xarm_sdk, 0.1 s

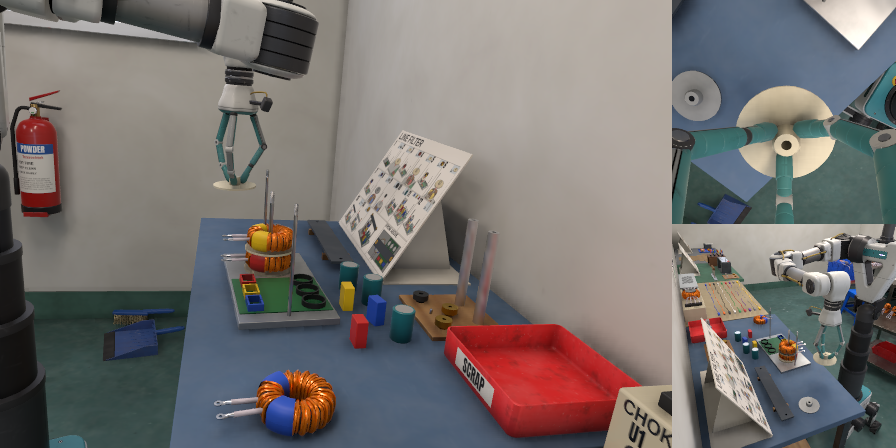R 475 99 147, 1 1 -100, -100 9 -1, 18, tips 0 -13 199, 13 8 199, -15 9 199. Base. Camera 97 -971 373, 50 82 -27, 86 -50 9
arm.set_servo_cartesian([475.0, 98.6, 147.0, -179.6, 0.6, -95.0])
arm.set_gripper_position(87)
arm.move_thumb(0.0, -12.9, 198.8)
arm.move_index(13.4, 7.9, 199.1)
arm.move_middle(-15.0, 9.0, 199.3)
base.move(0.0, 0.0, 0.0)

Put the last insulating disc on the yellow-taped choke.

arm.set_servo_cartesian([474.1, 44.8, 196.2, -180.0, 0.2, -95.0])
arm.set_gripper_position(15)
arm.move_thumb(0.0, 0.8, 194.6)
arm.move_index(-4.6, -1.2, 192.1)
arm.move_middle(5.1, -3.8, 191.3)
